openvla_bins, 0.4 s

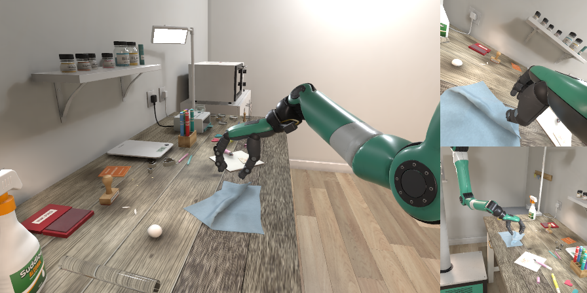R 35 63 785, -24 90 37, -91 -34 24, 40, tips 21 28 153, 30 88 155, 5 88 155. Camera 401, 1 -94 -33

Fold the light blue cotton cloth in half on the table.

86 141 96 116 185 126 86 128 128 128 128 128 128 128 128 128
